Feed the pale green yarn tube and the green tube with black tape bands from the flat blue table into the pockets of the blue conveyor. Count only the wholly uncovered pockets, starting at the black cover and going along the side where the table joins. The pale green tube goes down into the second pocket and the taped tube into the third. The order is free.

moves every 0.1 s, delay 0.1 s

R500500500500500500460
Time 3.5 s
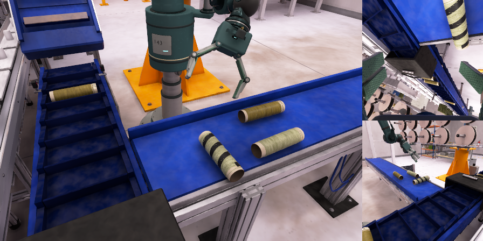C538 R524596418463574443592537489164e518414529

R509499501500502499460
R523498503499505498460
R537497505498509496500
R547497505497512494460
R550497505497514493460
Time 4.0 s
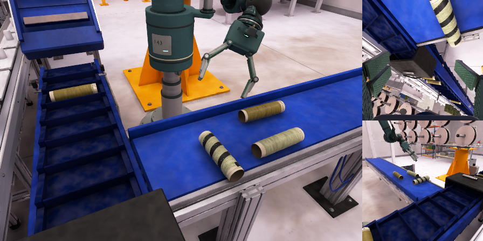C538 R539595420461574446592531475125e525415532

R548498506497516493500
R544497506496516493500
R542497505496516493500
R540498504496516493500
R541498504496516494500
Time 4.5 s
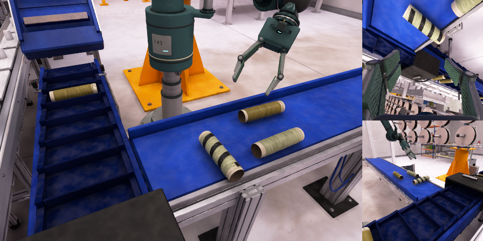C538 R564593423454576454582516446107e537420534

R540497504495516494500
R540497504495516494500
R542498505495516495500
R545497505494516495500
R547497505494515496500
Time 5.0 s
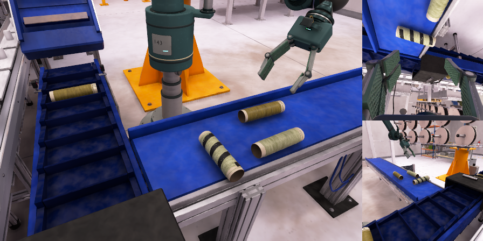C538 R587592426448576462562502421107e550427534

R549497506494515496500
R547498506495512497500
R539498505497508498500
R526499503499504498500
R511500501
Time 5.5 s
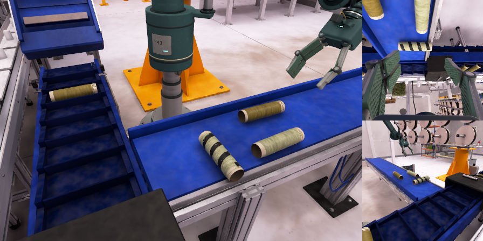C538 R609590429444576467544494410107e561435534

hold
R498500499
hold
hold
hold
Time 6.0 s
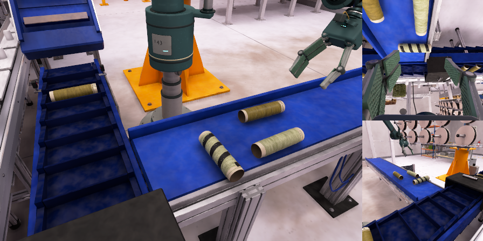C538 R610590429445576467545493411107e561435534

hold
R499500499
hold
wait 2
R500502500
R500506500e500506500
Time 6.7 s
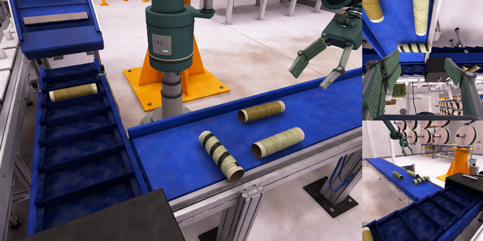C538 R609590429445577467545493411107e561435534

R500512500e500512501
R500518500e500518501
R500522500e501521500
R500525500e502523499
R500522500e501521500
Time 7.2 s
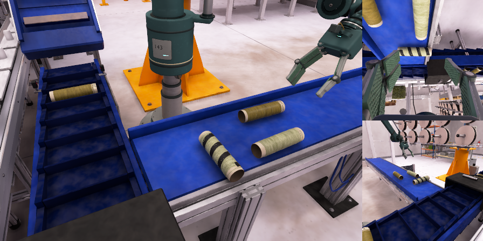C538 R609599429445576467545493411107e561442534

R500520500e500519500
R500518500e500518501
R500517500e499518501
R500520500e500520501
R500520500e500520500
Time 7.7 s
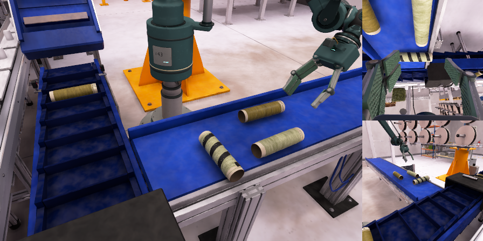C538 R609612429445576467545493411106e561455534

R500520500e500520501
R500519500e500520501
R500520500e500520501
R500520500e500521501
R500521500e500521501
